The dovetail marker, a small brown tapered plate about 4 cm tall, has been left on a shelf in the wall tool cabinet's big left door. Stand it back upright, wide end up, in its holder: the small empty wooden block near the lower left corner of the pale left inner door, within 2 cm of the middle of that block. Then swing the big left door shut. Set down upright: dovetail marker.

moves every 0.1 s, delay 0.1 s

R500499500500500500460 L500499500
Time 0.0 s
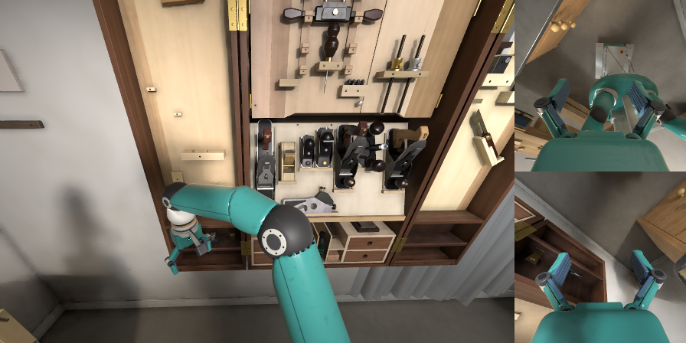C525 R449619343500600500430500428096e510555306 L400578253500600500569500572096e434545194

R503500500501497498460
R506503500504493494460
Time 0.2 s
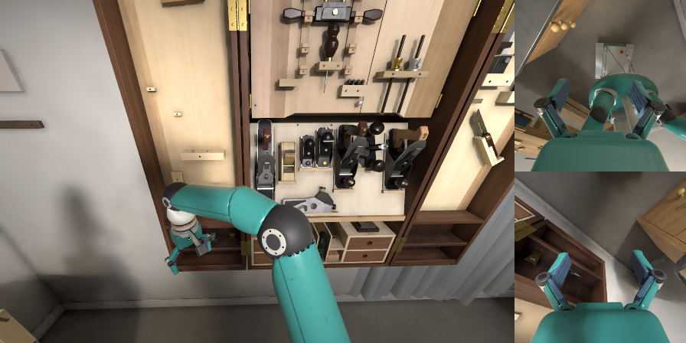C525 R449619343500600500431500428095e510555306 L400578253500600500569500572096e434545194

R509506501507489489460 L501498499
R512508502508486486460
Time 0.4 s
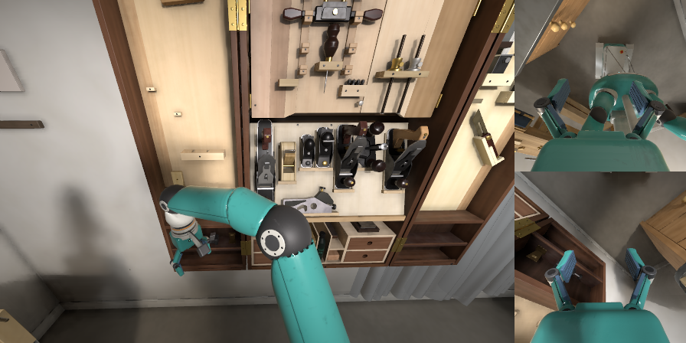C525 R451620343506600504436507423075e510555305 L400578253500600500569500572096e434545194

R514509503509483484471
R515508504510481482500
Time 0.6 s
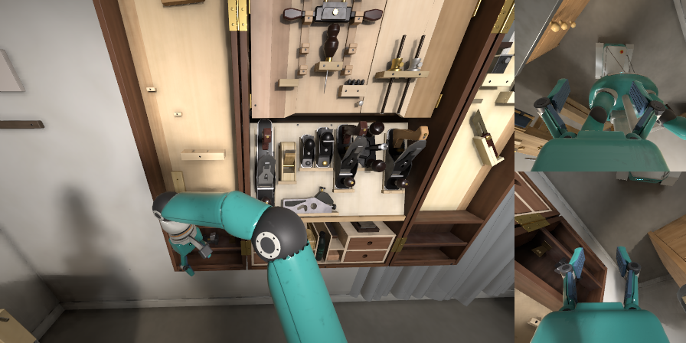C525 R453622344517598512447519417047e508555305 L400578253500600500569500572096e434545194

R514508504511481481500
R513508504511481480500
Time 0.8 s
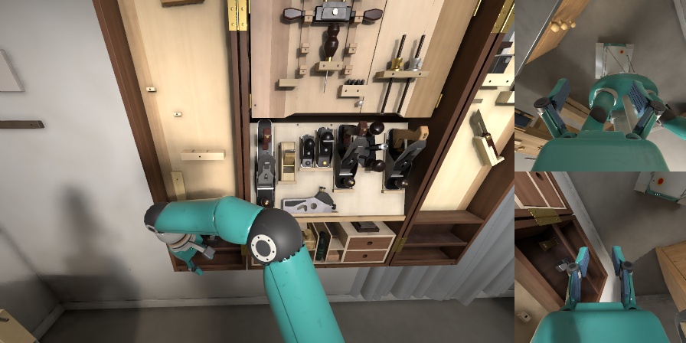C525 R457625345528593523464532413040e506555304 L400578253500600500569500572096e434545194

R513508505510480479500
R512507506510480479500
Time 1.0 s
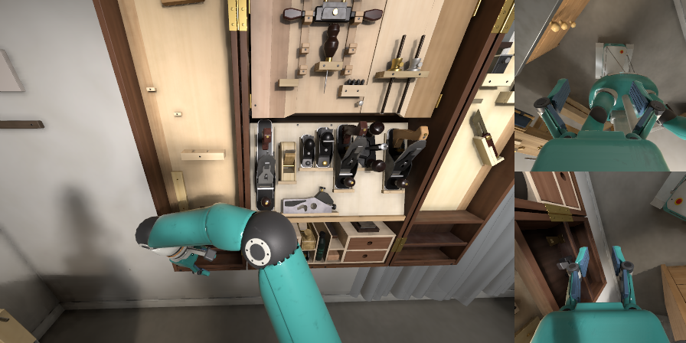C525 R459627346537586535483543412040e503556303 L400578253500600500569500572096e434545194

R511506506510481479500
R511506506510481479500
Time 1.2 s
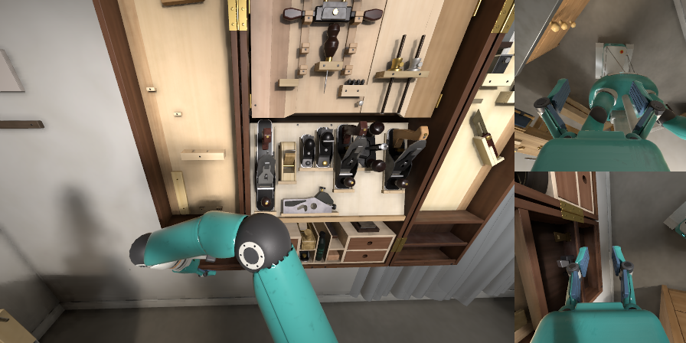C525 R462629347544576547504551414040e501556302 L400578253500600500569500572096e434545194

R510506506509480480500
R509505507509480480500
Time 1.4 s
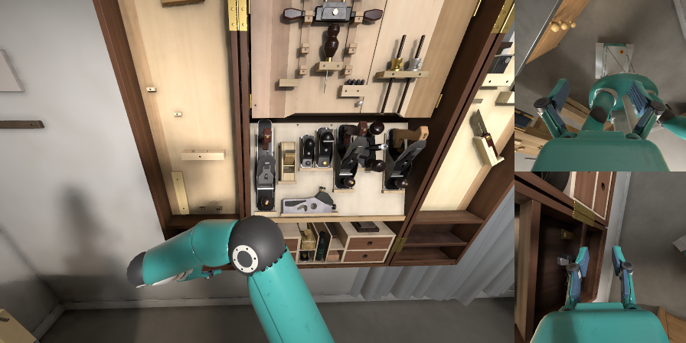C525 R464631349548565559525555420040e498557301 L400578253500600500569500572096e434545194

R508505507510481479500
R508505507510481479500
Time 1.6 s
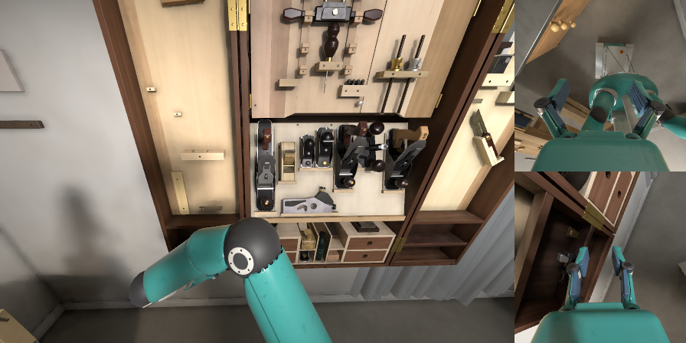C525 R466632350547553571546554429040e497558301 L400578253500600500569500572096e434545194

R507505507509480479500
R507504507509480479500
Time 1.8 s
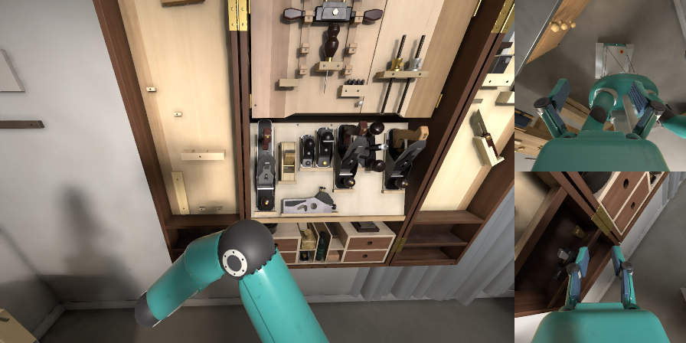C525 R468634352543540581564550441040e495560302 L400578253500600500569500572096e434545194

R506504507509481479500
R505504508508481480500
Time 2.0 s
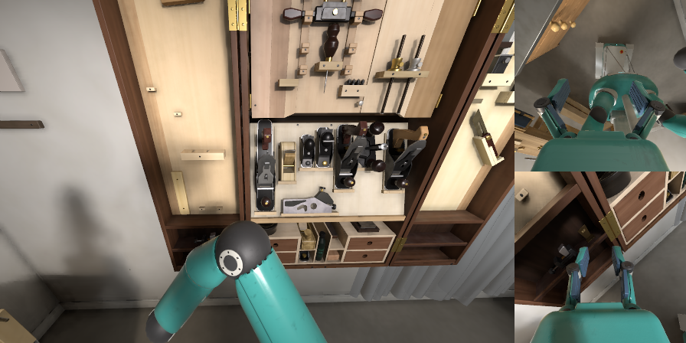C525 R469635353538530588576544452040e493561303 L400578253500600500569500572096e434545194

R505503509507482481500
R505503510507483482500
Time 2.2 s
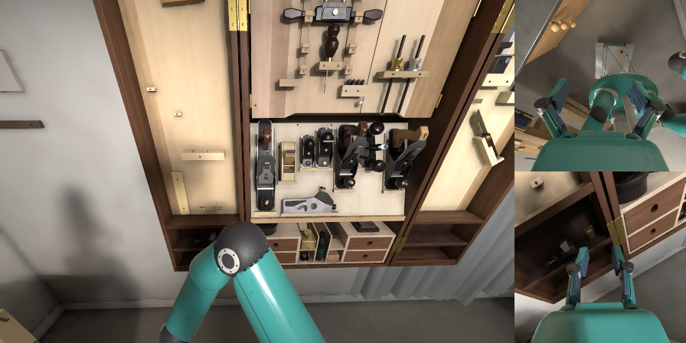C525 R470636355528520594588533467040e492563305 L400578253500600500569500572096e434545194

R505503511507484483500
R504503513507484484500
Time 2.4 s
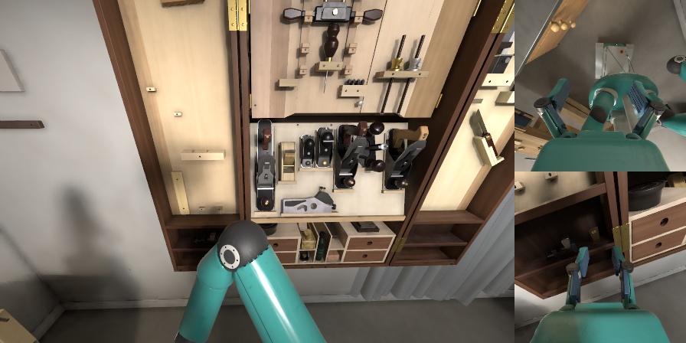C525 R471637357518511598596522480040e492566309 L400578253500600500569500572096e434545194

R504503514506487487500
R504502513505491490500
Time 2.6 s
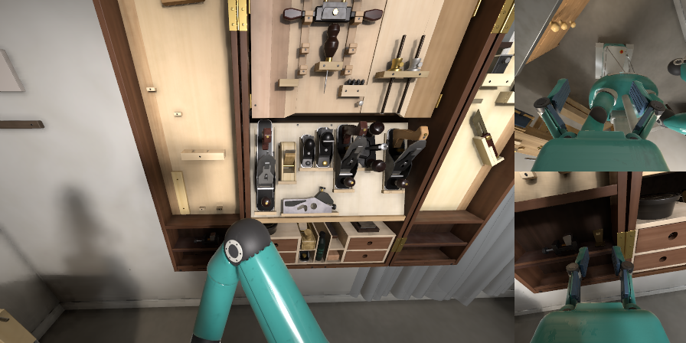C525 R472638360507505600599510493040e494569313 L400578253500600500569500572096e434545194

R502500509503495494500
hold
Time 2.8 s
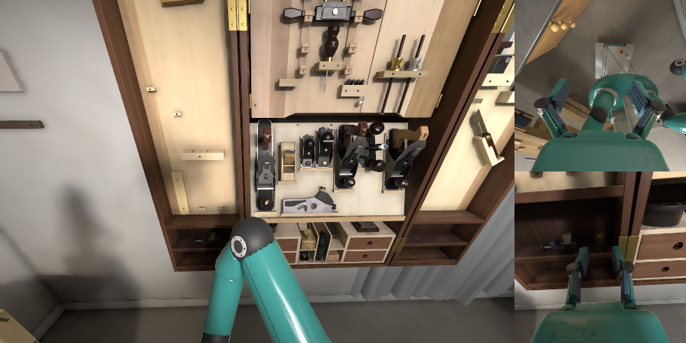C525 R473639364499500600600501501040e496571317 L400578253500600500569500572096e434545194

hold
hold
hold
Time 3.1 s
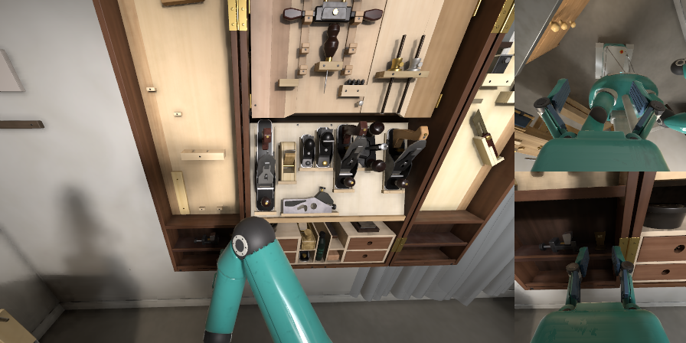C525 R473639364498500600600500502040e497572318 L400578253500600500569500572096e434545194

hold
R501497500
R501496500
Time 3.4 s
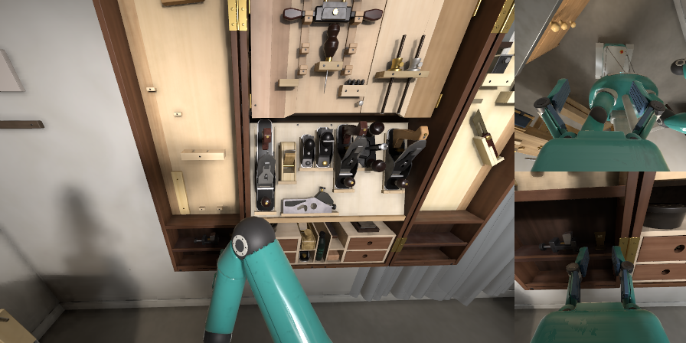C525 R473639364498500600600500502040e497572318 L400578253500600500569500572096e434545194

hold
hold
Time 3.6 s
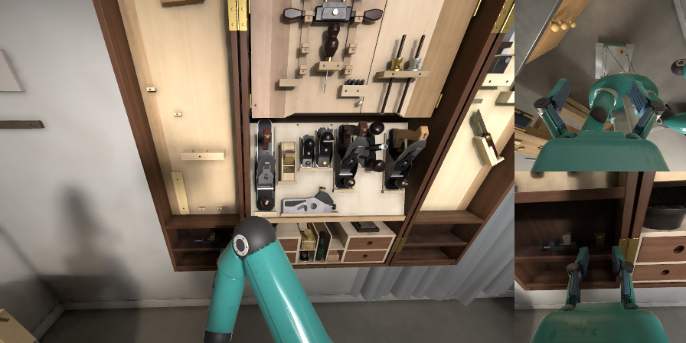C525 R473638364498500600600500502040e497571318 L400578253500600500569500572096e434545194

R500499501
R499501511
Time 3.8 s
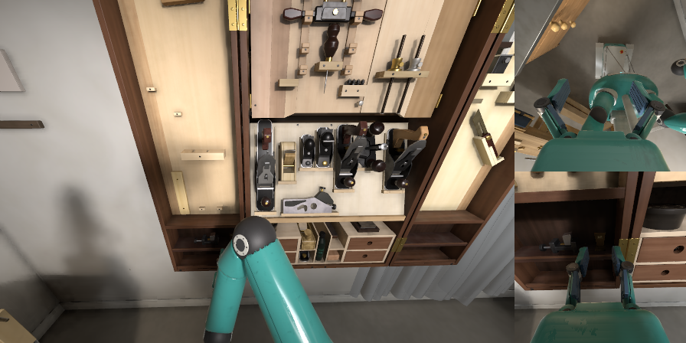C525 R473638364498500600600500502040e497571318 L400578253500600500569500572096e434545194

R499502523
R499502529
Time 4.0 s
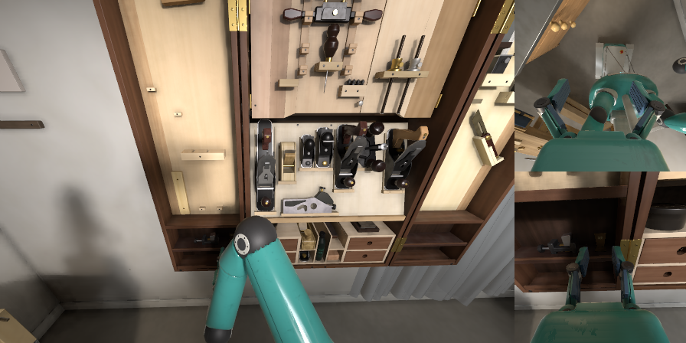C524 R473639368498500600600500502040e498572319 L400578253500600500569500572096e434545194

R499501530
R499501527
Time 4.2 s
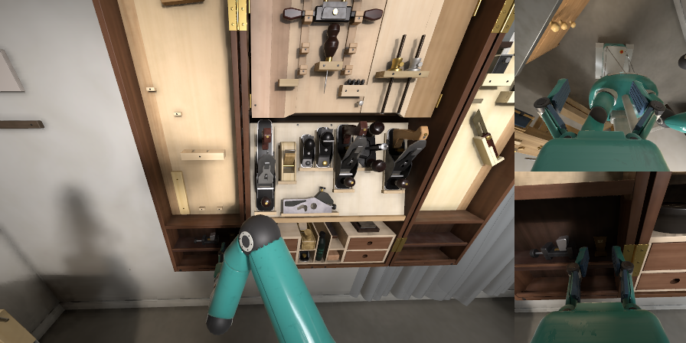C525 R472640375499500600600500501040e500573321 L400578253500600500569500572096e434545194

R500500524
R500499520
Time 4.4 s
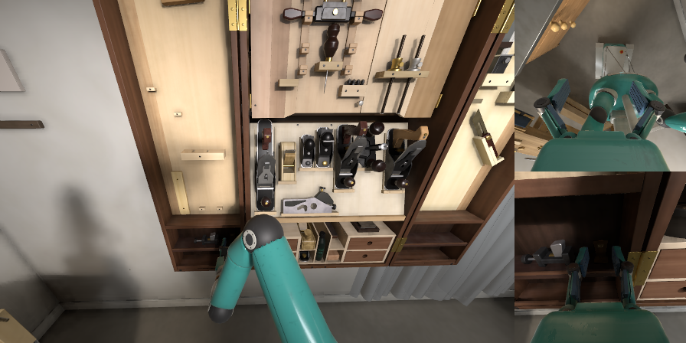C525 R472640381499500600600500501040e502574324 L400578253500600500569500572096e434545194

R500498516
R500498511
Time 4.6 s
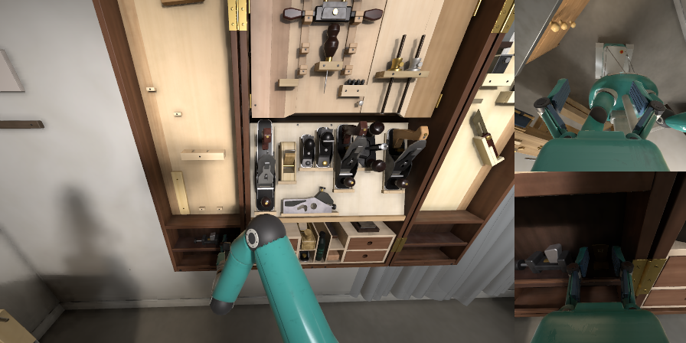C525 R472640385499500600600500501040e504575325 L400578253500600500569500572096e434545194

R500498507
R500498503
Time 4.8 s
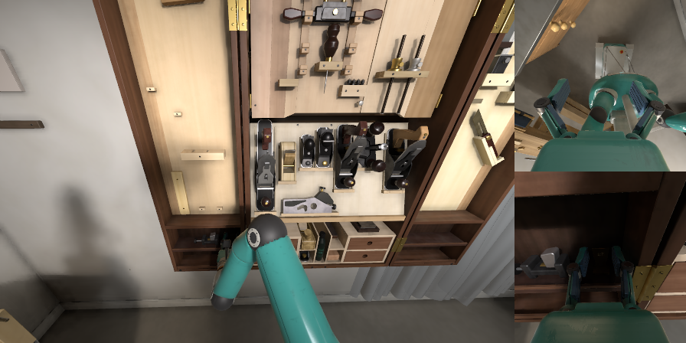C525 R472640387498500600600500502040e505576326 L400578253500600500569500572096e434545194

hold
hold
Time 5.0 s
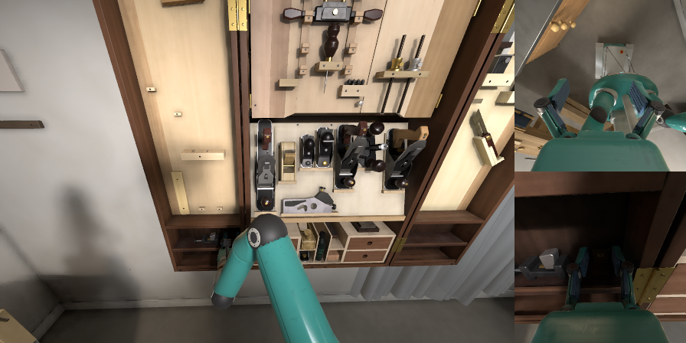C525 R472640388498500600600500502040e505576326 L400578253500600500569500572096e434545194

R501499500500500500485
hold
hold
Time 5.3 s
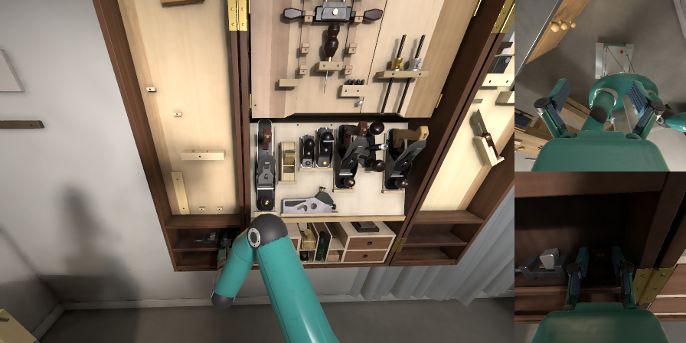C525 R472640388498500600600500502039e505576326 L400578253500600500569500572096e434545194

hold
hold
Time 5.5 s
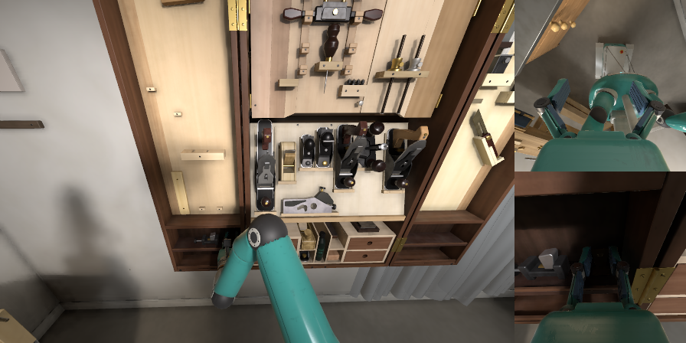C525 R472640388498500600600500502029e505576326 L400578253500600500569500572096e434545194

hold
R500498499500500500493
R500498499500500500504
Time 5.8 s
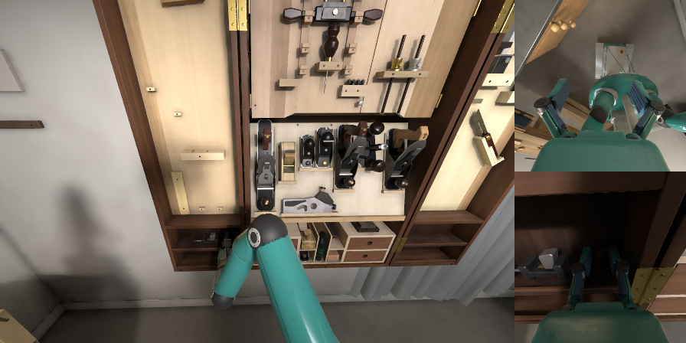C525 R472640388498500600600500502029e505576326 L400578253500600500569500572096e434545194

hold
hold
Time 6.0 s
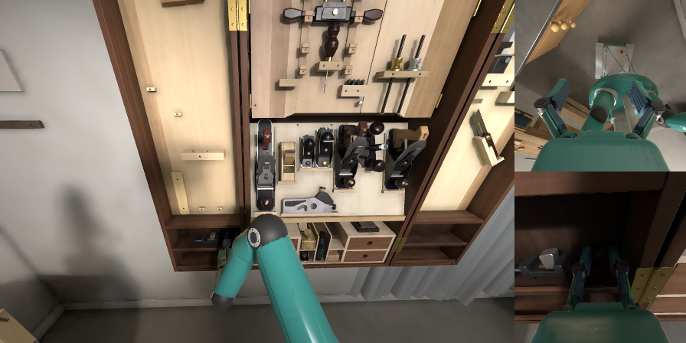C525 R472640388498500600600500502029e505576326 L400578253500600500569500572096e434545194

hold
hold
R501493499
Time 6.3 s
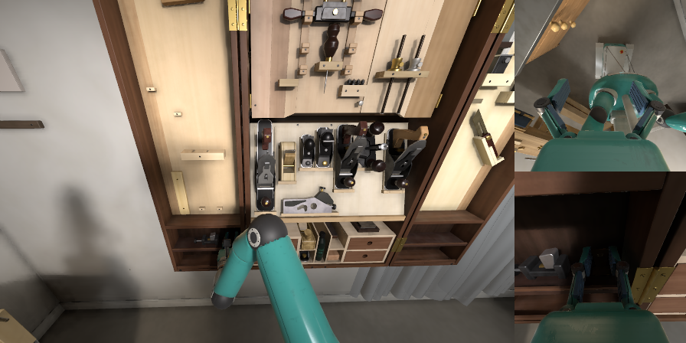C525 R472640388498500600600500502029e505576326 L400578253500600500569500572096e434545194

R501489497
R501488493
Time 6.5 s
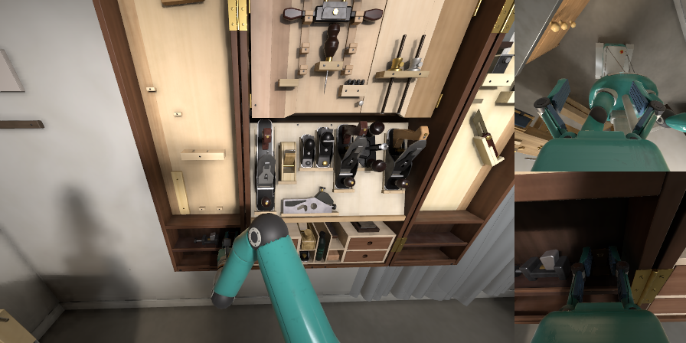C525 R472640388498500600600500502029e505575326 L400578253500600500569500572096e434545194

R500488488
R500490481
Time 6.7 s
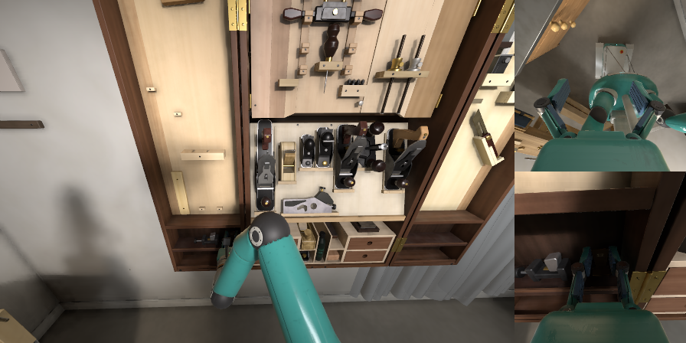C525 R472637387498500600600500502029e506573324 L400578253500600500569500572096e434545194

R501492475
R501493472
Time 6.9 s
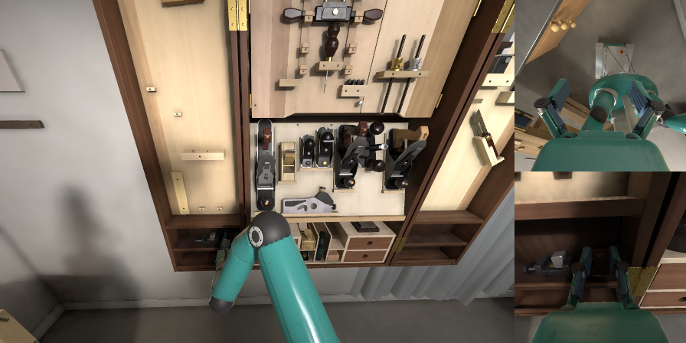C525 R472636383498500600600500502029e506571322 L400578253500600500569500572096e434545194

R501494471
R501494474
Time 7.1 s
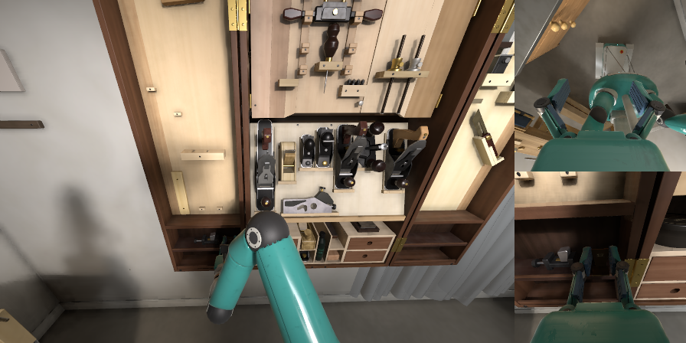C525 R472634376498500600600500502029e504569320 L400578253500600500569500572096e434545194

R502493479
R502495489
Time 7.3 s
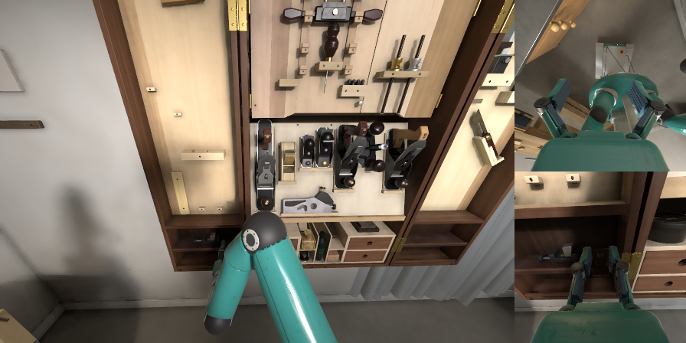C525 R472633369498500600600500502029e503568318 L400578253500600500569500572096e434545194

R500497497
hold
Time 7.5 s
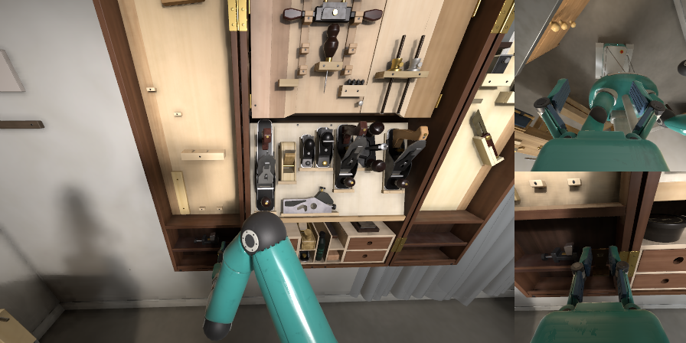C524 R473633368498500600600500502029e502567316 L400578253500600500569500572096e434545194

hold
R502487493
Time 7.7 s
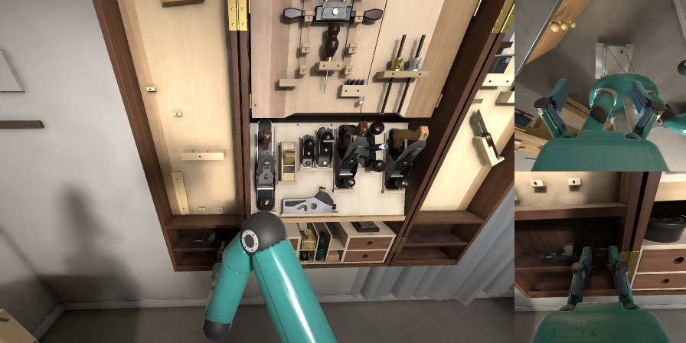C525 R472633368498500600600500502029e502567316 L400578253500600500569500572096e434545194

R504473486500500499500
R505459484500501499500
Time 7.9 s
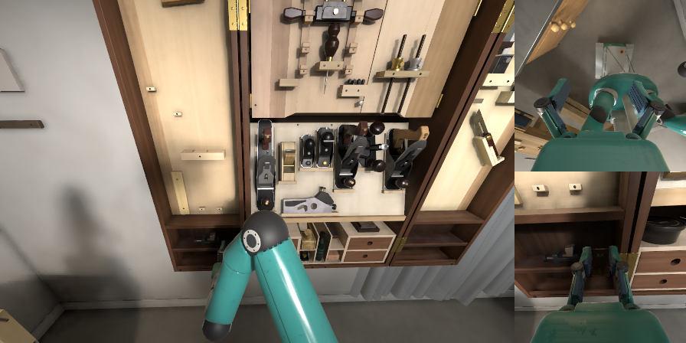C525 R473629365498500600600500502029e503565315 L400578253500600500569500572096e434545194

R507451486500502500500
R509448489500503500500
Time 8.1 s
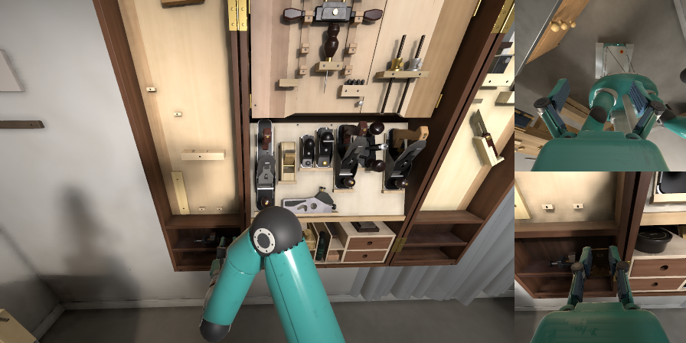C525 R474622363499500600600499501029e507558309 L400578253500600500569500572096e434545194

R510447493500503500500
R511446496
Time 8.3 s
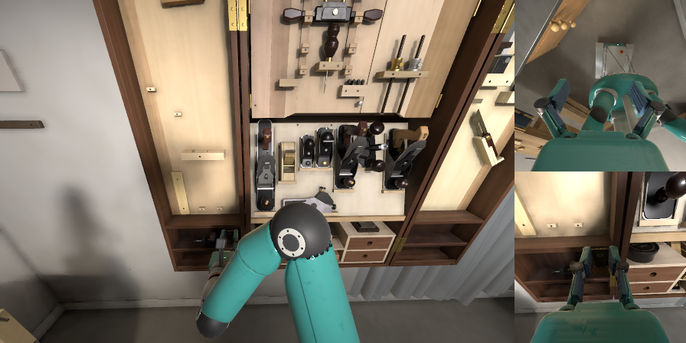C525 R475611360501500600600499499029e516551302 L400578253500600500569500572096e434545194

R511446497500502500500
R512447499
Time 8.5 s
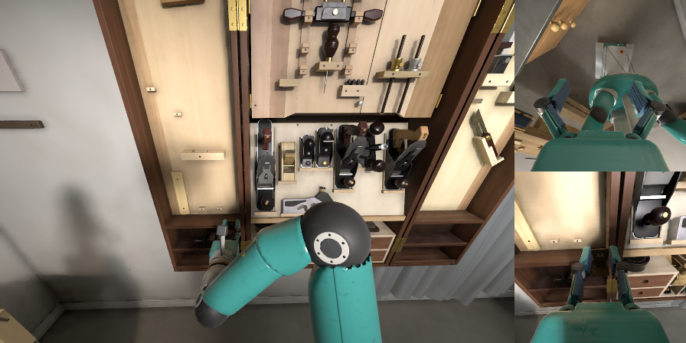C525 R478597359503501600600499497029e526547296 L400578253500600500569500572096e434545194

R513447500500501501500
R514447500500501501500
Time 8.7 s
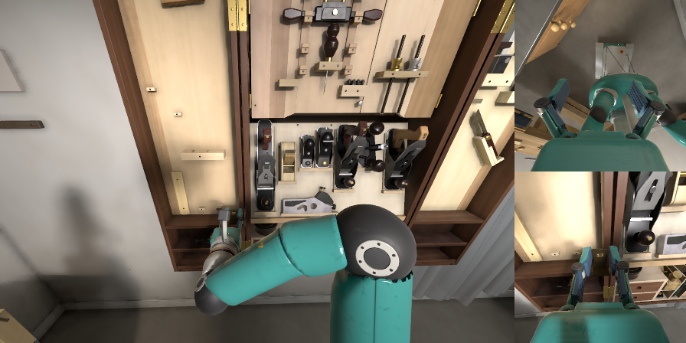C525 R481585359504501600600499496029e535544291 L400578253500600500569500572096e434545194

R515447500
R516448500
